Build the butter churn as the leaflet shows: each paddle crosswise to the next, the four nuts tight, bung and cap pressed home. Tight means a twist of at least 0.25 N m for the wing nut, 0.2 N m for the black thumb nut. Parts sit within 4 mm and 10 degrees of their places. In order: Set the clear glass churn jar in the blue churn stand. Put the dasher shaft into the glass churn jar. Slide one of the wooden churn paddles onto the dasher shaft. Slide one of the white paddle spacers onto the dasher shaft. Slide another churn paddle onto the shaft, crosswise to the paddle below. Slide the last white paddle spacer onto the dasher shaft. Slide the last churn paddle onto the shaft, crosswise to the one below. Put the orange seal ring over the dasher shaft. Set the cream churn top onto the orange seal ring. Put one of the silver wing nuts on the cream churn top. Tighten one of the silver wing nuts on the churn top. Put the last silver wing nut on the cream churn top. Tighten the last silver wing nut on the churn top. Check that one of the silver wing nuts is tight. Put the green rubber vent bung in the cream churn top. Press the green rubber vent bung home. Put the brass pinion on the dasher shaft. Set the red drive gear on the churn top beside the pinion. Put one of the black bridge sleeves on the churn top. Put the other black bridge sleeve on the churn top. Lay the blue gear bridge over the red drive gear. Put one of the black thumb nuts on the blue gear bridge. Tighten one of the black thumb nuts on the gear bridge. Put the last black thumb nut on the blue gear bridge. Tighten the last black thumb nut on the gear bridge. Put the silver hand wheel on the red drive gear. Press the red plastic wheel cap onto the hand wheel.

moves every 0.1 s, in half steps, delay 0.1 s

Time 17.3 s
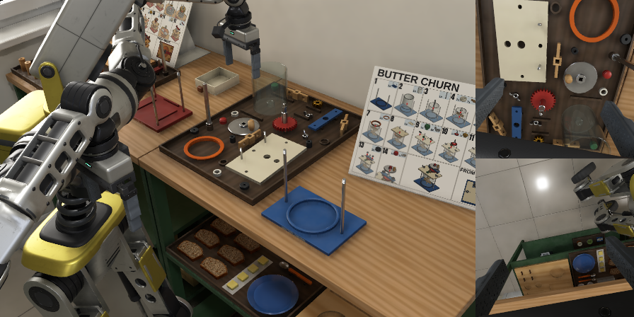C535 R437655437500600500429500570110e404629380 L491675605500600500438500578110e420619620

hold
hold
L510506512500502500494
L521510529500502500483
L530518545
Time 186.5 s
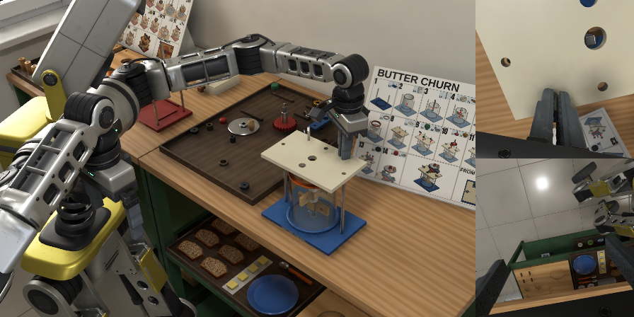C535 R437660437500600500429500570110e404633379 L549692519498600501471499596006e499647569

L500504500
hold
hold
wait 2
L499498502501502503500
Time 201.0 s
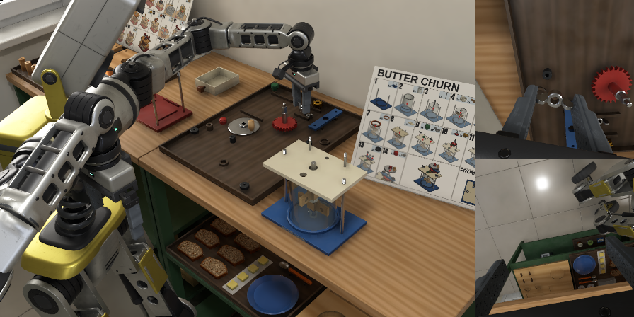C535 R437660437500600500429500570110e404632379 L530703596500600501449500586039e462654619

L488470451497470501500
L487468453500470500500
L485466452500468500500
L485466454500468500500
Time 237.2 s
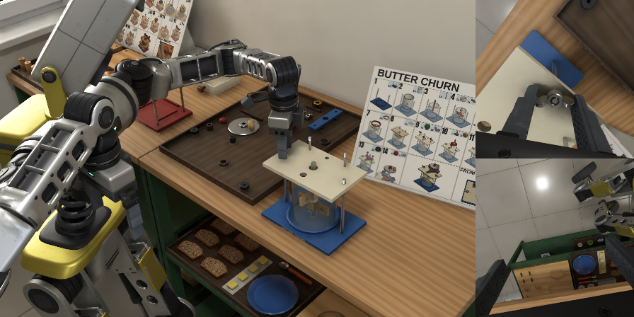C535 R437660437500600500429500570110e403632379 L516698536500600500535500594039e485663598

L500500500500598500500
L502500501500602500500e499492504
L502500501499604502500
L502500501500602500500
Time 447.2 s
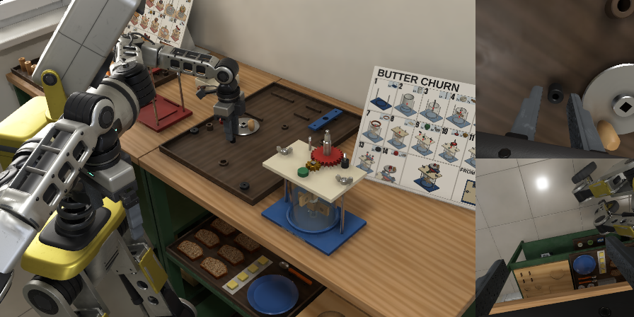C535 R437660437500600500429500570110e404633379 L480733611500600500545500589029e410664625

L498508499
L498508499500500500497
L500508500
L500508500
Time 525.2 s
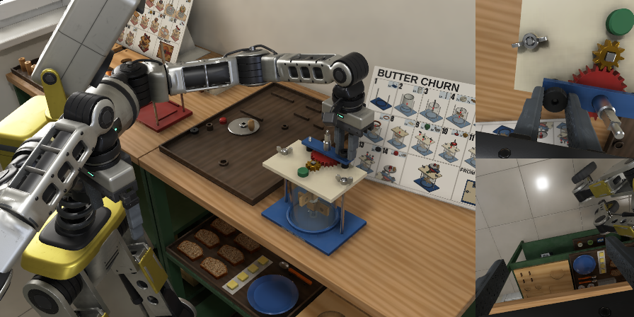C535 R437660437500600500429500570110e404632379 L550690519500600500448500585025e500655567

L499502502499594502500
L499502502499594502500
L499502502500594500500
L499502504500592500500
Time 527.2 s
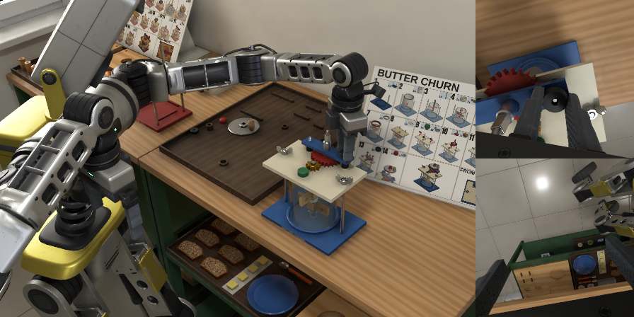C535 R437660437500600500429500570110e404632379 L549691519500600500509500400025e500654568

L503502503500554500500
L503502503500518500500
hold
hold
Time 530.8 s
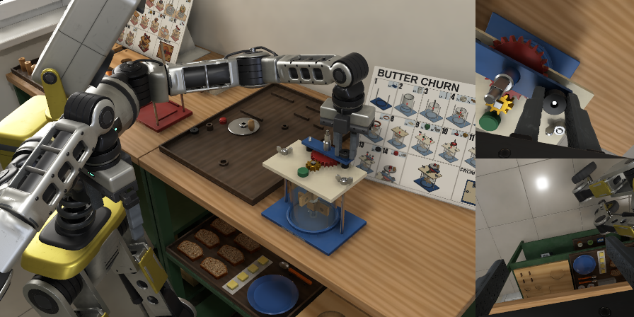C535 R437660437500600500429500570110e404632379 L550691519500600500587500451024e500656567

L497500501500522500500
L497500501500526500500
L497500501500528500500
L497500501500528500500
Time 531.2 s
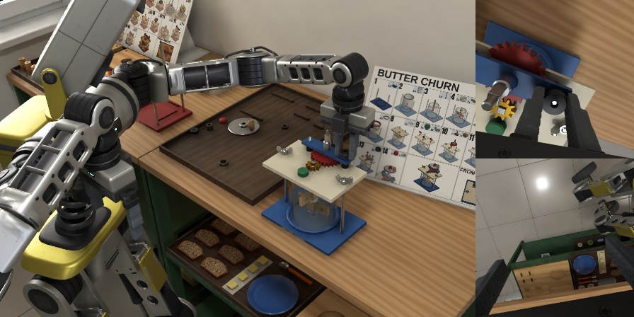C535 R437660437500600500429500570110e404632379 L550691519500600501577500437024e500656567

L499502502500528500500
L499502502500522500500
L499502502500514500500
L499502502500510500500
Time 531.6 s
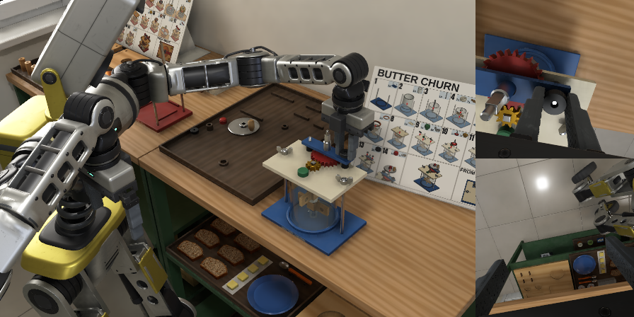C535 R437660437500600500429500570110e404632379 L550691519500600501567500426024e500656567

L497502501500510500500
L497502501500512500500
L497502501499512502500
L497502501499512502500
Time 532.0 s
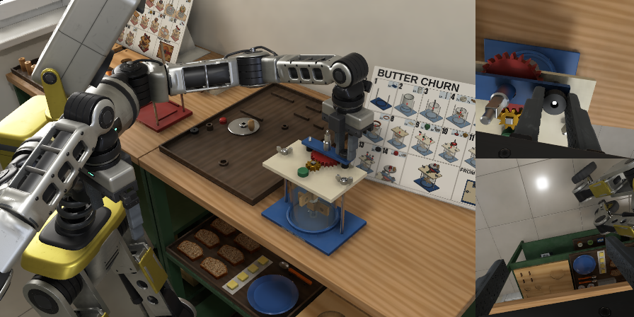C535 R437660437500600500429500570110e404632379 L550691519500600500563500422024e500656567

L497502501500512500500
L497502501500512500500
L497500501500512500500
L499500502500510500500
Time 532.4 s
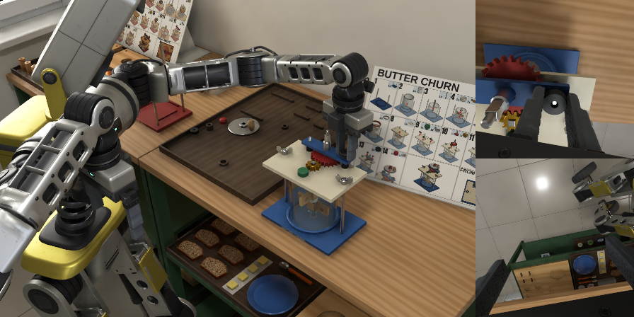C535 R437660437500600500429500570110e404632379 L550691519500600500557500418024e500656567

L499500502500510500500
L499500502500508500500
hold
L500500500500500500500
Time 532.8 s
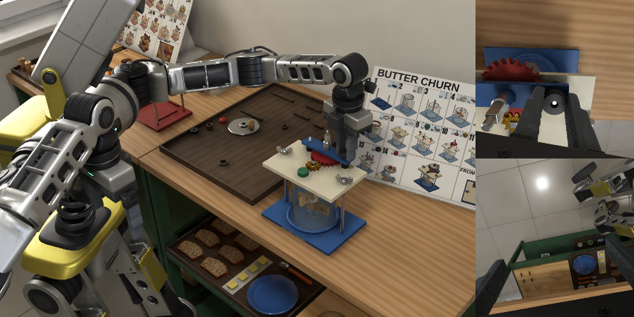C535 R437660437500600500429500570110e404632379 L550691519500600500554500416024e500656567

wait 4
L500500500500502500500
L500500500500504500500
L500500500500506500500
L498502499500508500500
L498502499500508500500
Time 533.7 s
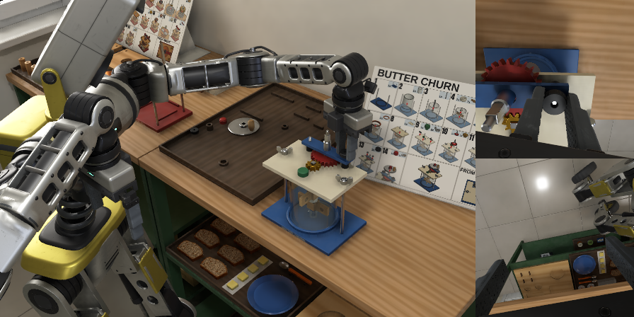C535 R437660437500600500429500570110e404632379 L550691519500600500552500415024e500656567

hold
hold
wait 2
L498502499500502500515
L498502499500502500512
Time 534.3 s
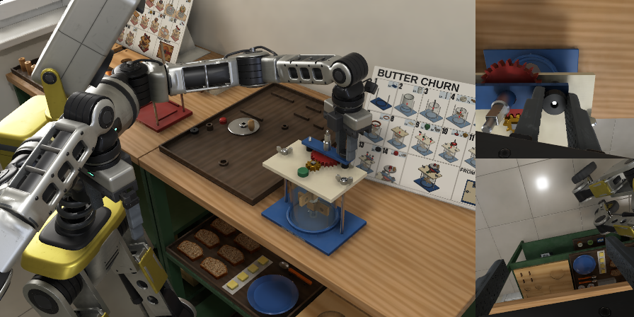C535 R437660437500600500429500570110e404632379 L550691519500600500551500414025e500656567

L499500502
hold
hold
hold
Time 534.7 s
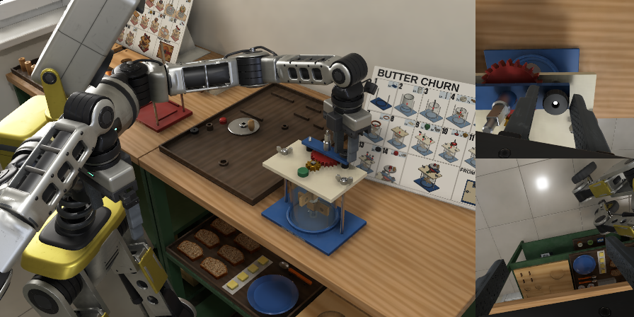C535 R437660437500600500429500570110e404632379 L550691519500600500550500413036e500656568

L500484500500484500500
Re500500500 L500470500500468500500e501472498
L500466500500462500500
L501466504500462500504e501472498
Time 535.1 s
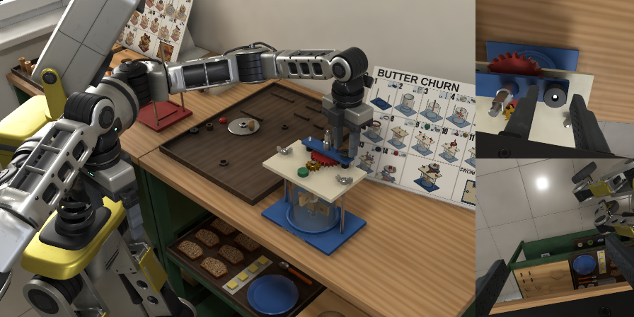C535 R437660437500600500429500570110e404632379 L550686519501600500566500425036e500652567

L499470508499462502500
L499474515500462500500e497472509
L498480518500462500500
L499482521500464500500
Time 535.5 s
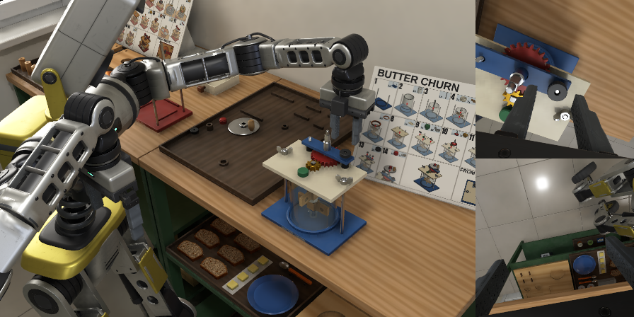C535 R437660437500600500429500570110e404633379 L549680522500600500585500448040e499647569

L499482521500464500500e495486515
L499482521500462500504e494476517
L497482520500462500500
L494484521500464500500
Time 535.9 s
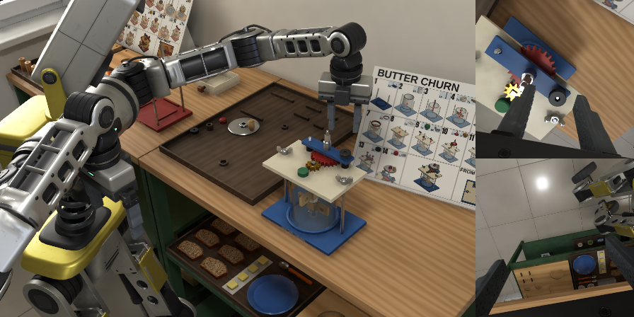C535 R437660437500600500429500570110e404632379 L549676527500600500597500474044e498643573

L492490529500464500500e490492526
L486498533500464500500e487486536
L480504537500462500500
L477506539499462502503
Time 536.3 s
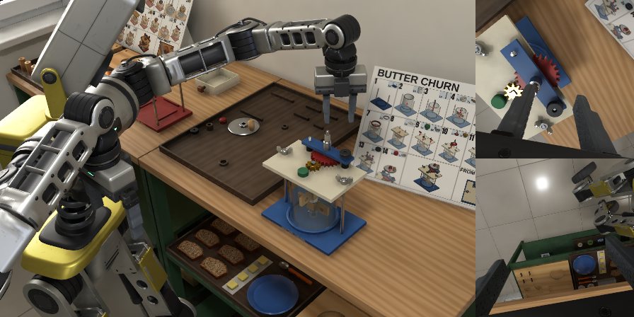C535 R437660437500600500429500570110e404632379 L546675534501600500600499503044e495642581

L479510541499464502500
L478512543500464500495
L480512544500462500500
L482510544500462500500
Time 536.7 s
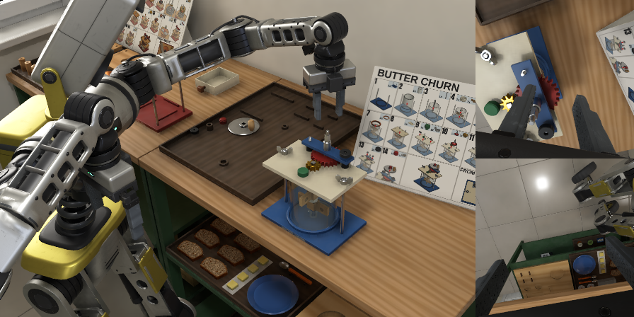C535 R437660437500600500429500570110e404632379 L541677544500600500595500531042e491644590

L480512544502464501500
L480512544501464503500
L480510544499462502500e471502538
L478508543500462500500
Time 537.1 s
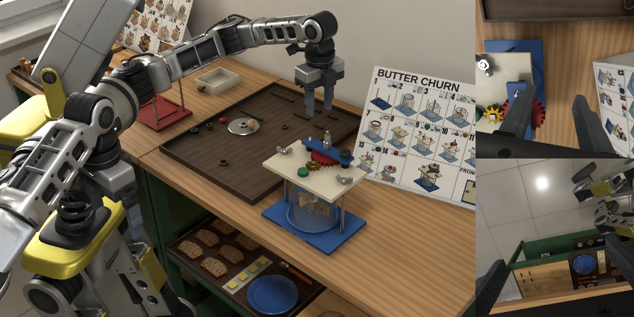C535 R437660437500600500429500570110e404632379 L537680553500600500582500557042e485646599

L476508542500464500500
L478510543500464500500
L477514545500462500500
L473516544500462500500
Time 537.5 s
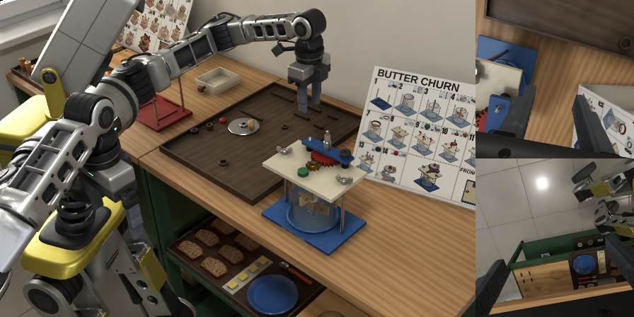C535 R437660437500600500429500570110e404632379 L532682563500600500562500578042e478648607

L471520538500464500500
L472526537499464502500
L470528536499464502500
L467528537500462500500
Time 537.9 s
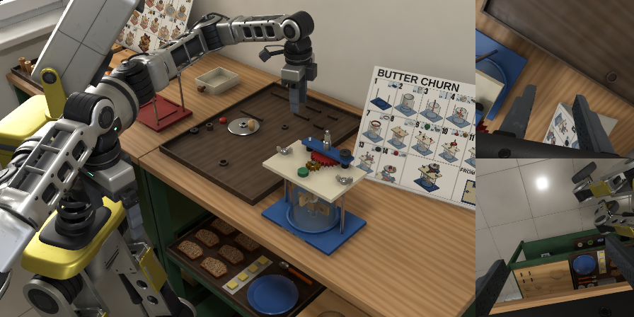C535 R437660437500600500429500570110e404632379 L525688572500600500538500593042e470650614

L467528539500462500500
L469526540500464500500
L469524538500464500500
L468524535500462500500
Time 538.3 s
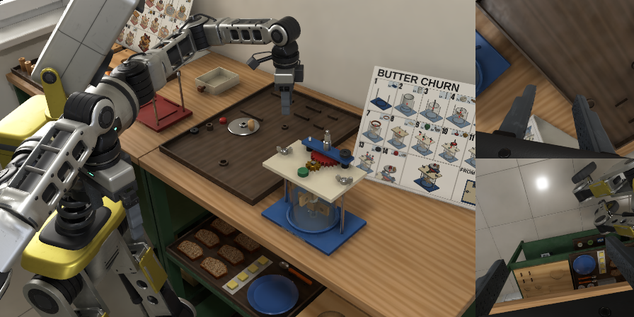C535 R437660437500600500429500570110e404632379 L518693580500600500509500600042e459652620

L469524533500462500500
L470524536499464502500
L467520537499464502500
L463518538502462501500
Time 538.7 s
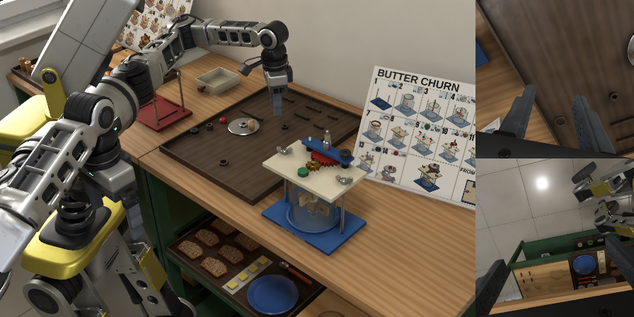C535 R437660437500600500429500570110e404632379 L511699588500600500480500598042e449653624

L464518536500462500500
L462516535500464500500e449508511
L460514534500464500500
L457512536500462500500
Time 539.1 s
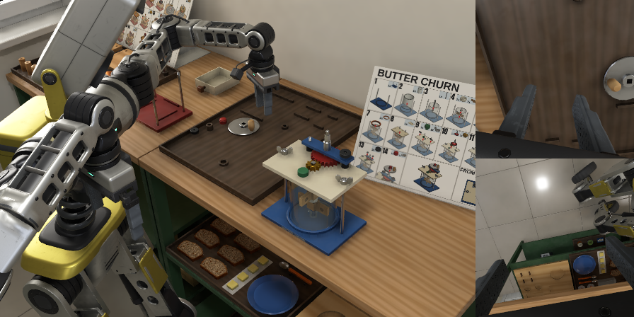C535 R437660437500600500429500570110e404633379 L502702596500600500453500588042e437654627

L455514535500462500500
L456514533500464500500
Re501500498 L457514531500464500500e447506500
L455516530500464500500
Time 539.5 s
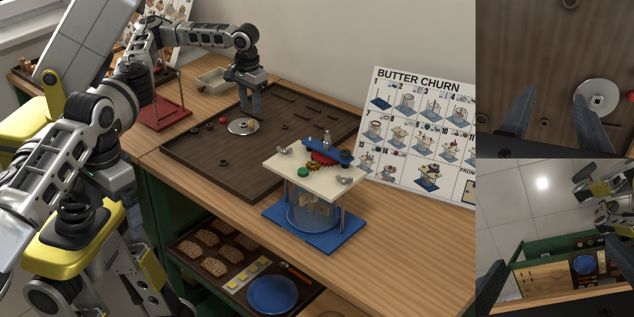C535 R437660437500600500429500570110e404633379 L492705604500600500430500571042e424654628

L454516532500462500500
L454514532499462502500
L457512531499464502500e448504492
L455514530500464500500
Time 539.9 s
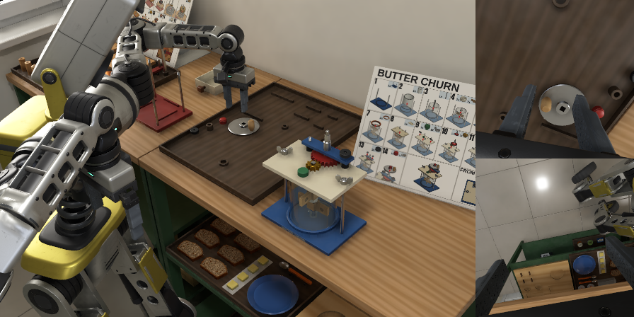C535 R437660437500600500429500570110e404633379 L482709611500600500412500548042e412655626

L452514527500462500500
L450512526502462501500
L451512525502464501500e447506481
L451512523500464500500
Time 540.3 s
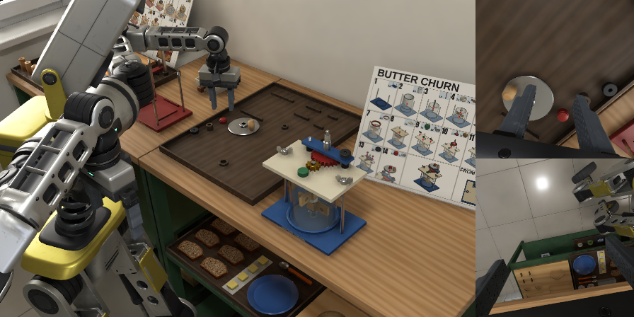C535 R437660437500600500429500570110e404632379 L471711617500600500402500521042e400655623

L453510523500462500500
L452510525500462500500
L453512523500464500500
L456514520500466500500e463458478
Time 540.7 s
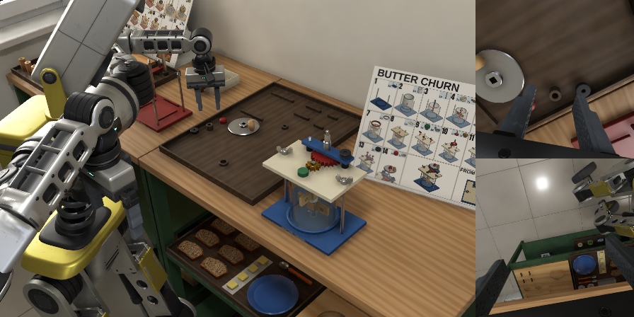C535 R437660437500600500429500570110e404632379 L461714622500600500400500492042e389655617

L467510514499474502500e490392486
L478506509499482502500e521356489
L485506507500486500500e542364485
L484508509501486498500e549388482
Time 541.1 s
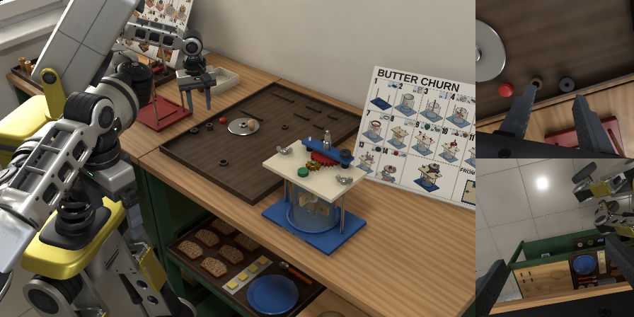C535 R437660437500600500429500570110e404632379 L455716625499600500403499476042e392628614

L484508509500486500500e549414482
L483514511500482500500e540446489
L484530509500472500500
L486546508500464500500
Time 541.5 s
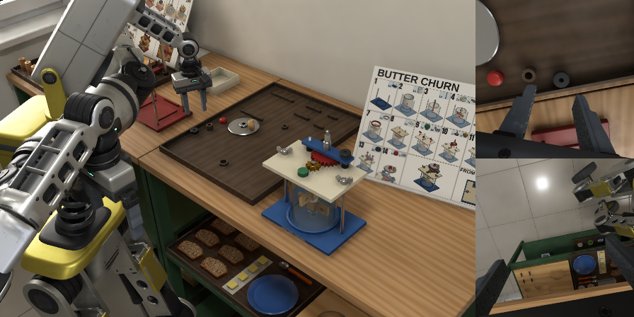C535 R437660437500600500429500570110e404632379 L451720627499600500408499460042e401616612

L492558504501462498500
L498548499501472498500
L501524498500488500500
hold
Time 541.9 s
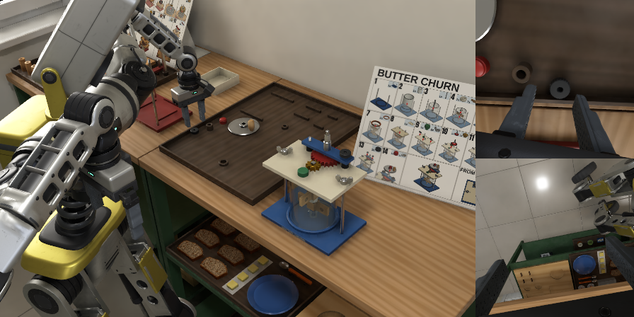C535 R437660437500600500429500570110e404632379 L451730627500600500418500443042e406619616

hold
hold
L498502499500496500497
L496506499500492500500
L496510499500490500500
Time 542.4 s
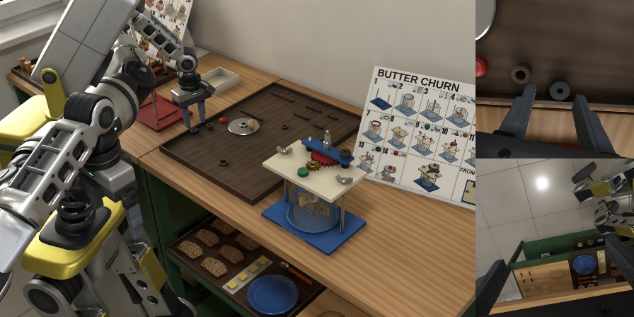C535 R437660437500600500429500570110e404632379 L450730627500600500419500441039e406619616

L496512499500488500500
L494512498500488500497
L494510498500490500507
L498510499500494500500
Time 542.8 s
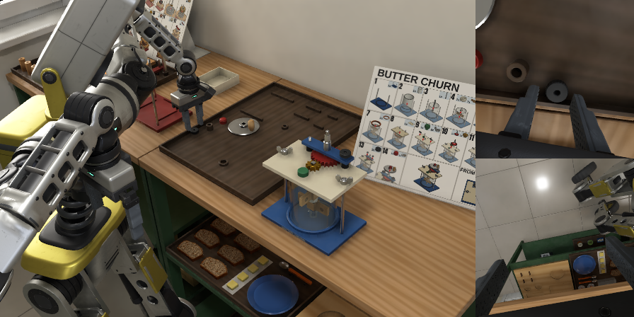C535 R437660437500600500429500570110e404632379 L449732627500600500425500434036e408620617

L498512499500496500500
L498512499500496500500
L498512499500496500500
L500512500500496500500
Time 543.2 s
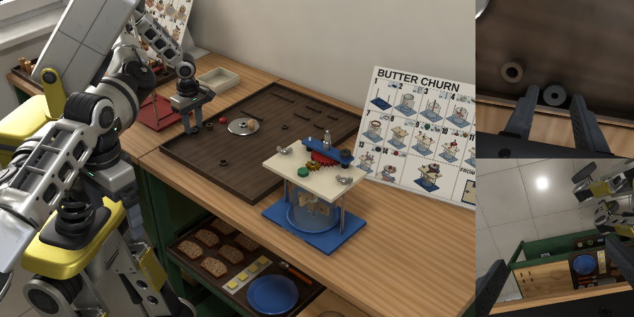C535 R437660437500600500429500570110e404632379 L449735626500600500427500431036e409621618

L498510499500494500500
L498508499
hold
hold
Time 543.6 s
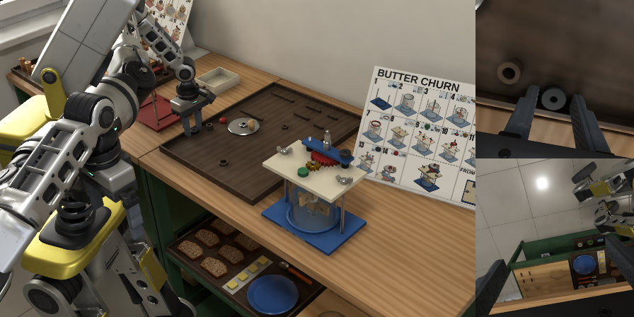C535 R437660437500600500429500570110e404632379 L449737626500600500429500429036e410621619

L500500500500500500496
L502500501
L503500499500500500493
L503500497500500500493
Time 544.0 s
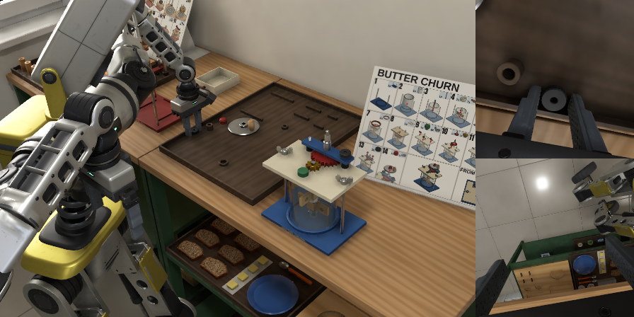C535 R437660437500600500429500570110e404632379 L449737626500600500429500429029e410621619

L501500498500500500493
L500500500500500500493
hold
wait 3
L500482500e483494488
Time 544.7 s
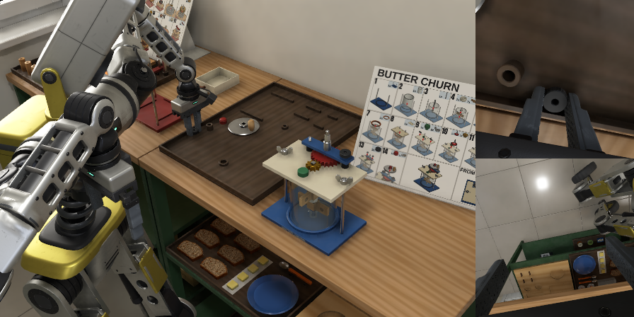C535 R437660437500600500429500570110e404632379 L449737626500600500429500429025e411621619

L500462500
L506448494500502500500
L521442489500504500500
L541446481500508500500
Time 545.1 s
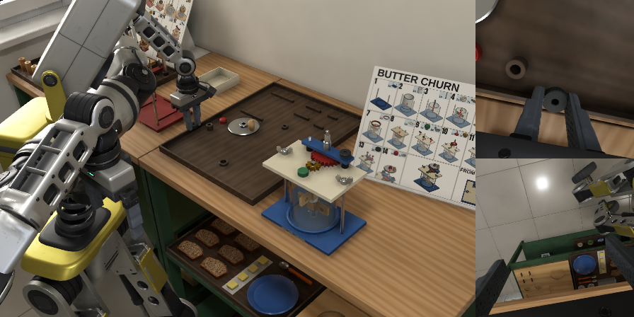C535 R437660437500600500429500570110e404633380 L450728625500600500429500430025e406617614

L556452476500512500500
L566458471499514502500e521498506
L570462466500514500500
L568466465500514500500
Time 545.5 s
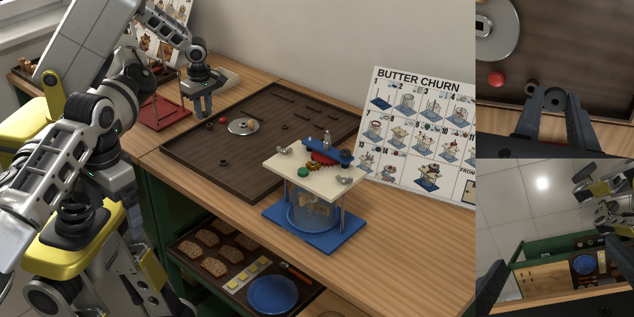C535 R437660437500600500429500570110e404633380 L463718619500600500423500437025e410615614

L565468462500512500500
L563470457500512500500
L562472452498514499500
L565476451498514499500
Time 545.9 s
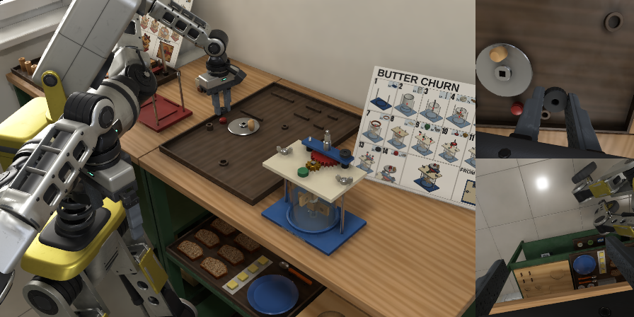C535 R437660437500600500429500570110e404633380 L477710610499600501417500445025e419616616

L567478450500512500500
L566478447500512500500
L565478445501512498500e556534516
L563478444501512498500
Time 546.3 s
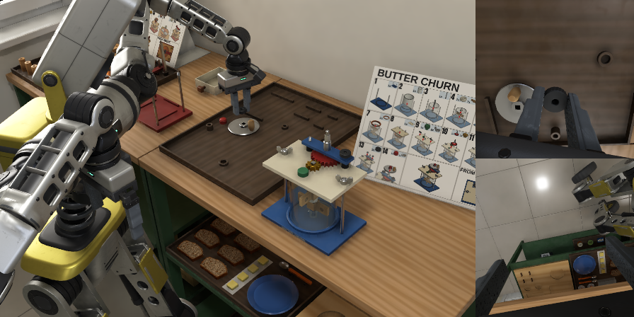C535 R437660437500600500429500570110e404633380 L492705599499600500411500453025e432622620

L562478446500512500500
L560476445500514500500
L553474447498514499500
L538478459498510499500
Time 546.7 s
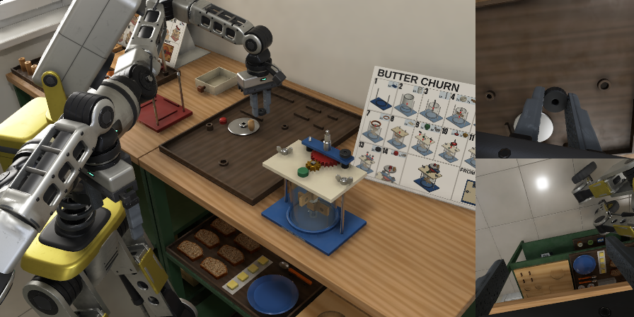C535 R437660437500600500429500570110e404633380 L505700586499600501407500463025e446633622

L523484472500506500500
L515486476500504500500e527546501
L514486473500506500500
L515486476501506498500e533554497
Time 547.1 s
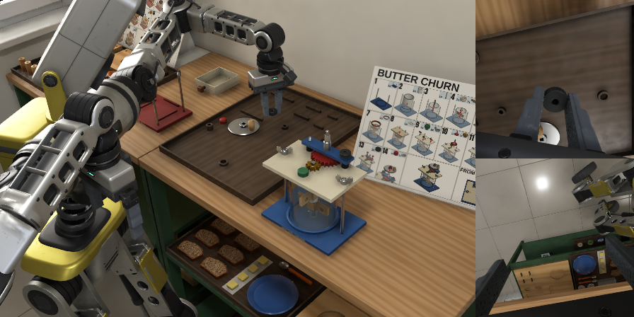C535 R437660437500600500429500570110e404634380 L511696579499600500405500467025e454644622

L516486478500504500500e523488489
L517482470500506500500
L521476459500510500500
L525470454498510499500
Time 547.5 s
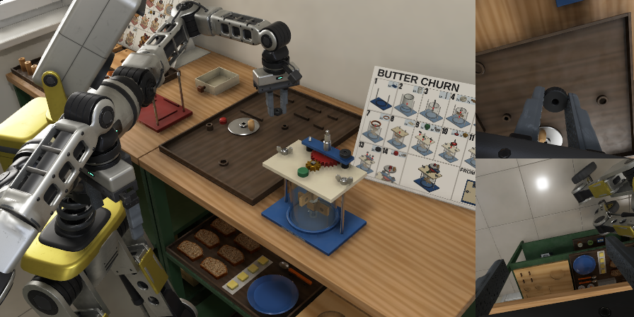C535 R437660437500600500429500570110e404633380 L514692573499600501404500472025e459634617

L532466446498510499500
L536462436498512499500
L536464430500514500500
L536472430500514500500
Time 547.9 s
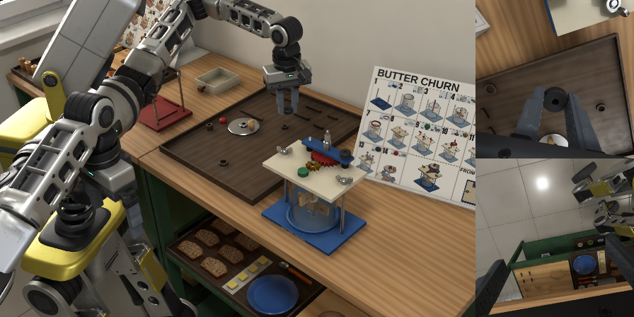C535 R437660437500600500429500570110e404633380 L521684560499600501402499480025e468620604

L534480429498514499500
L534488429498512499500
L531498433498512499500
L525510443499510497500
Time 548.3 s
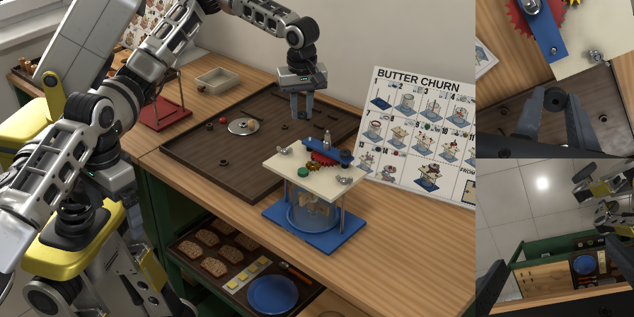C535 R437660437500600500429500570110e404633380 L529681544499600501400499490025e477614590

L516522468
L509526488
L504516499500500500500
hold
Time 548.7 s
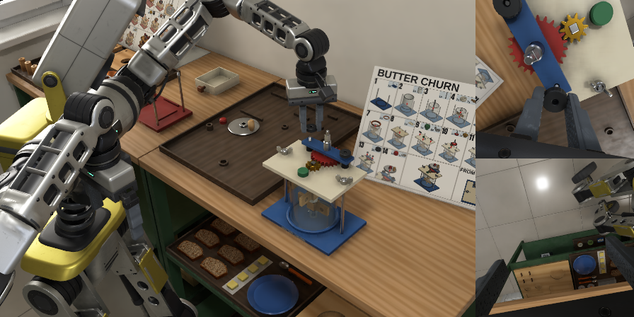C535 R437660437500600500429500570110e404633380 L532685538500600500400500494025e480615586

L500500500
hold
hold
L498502499
L496502499
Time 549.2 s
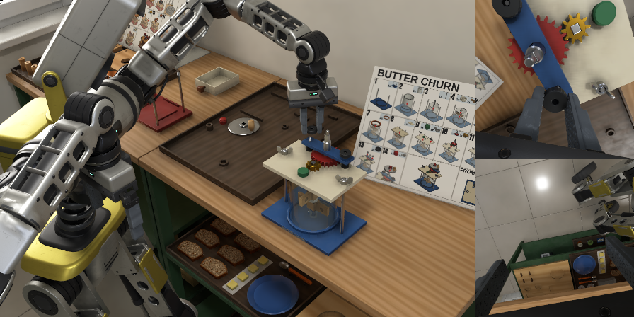C535 R437660437500600500429500570110e404633380 L532685538500600500400500494025e480615586

L496502499
L496504499
hold
L497504501
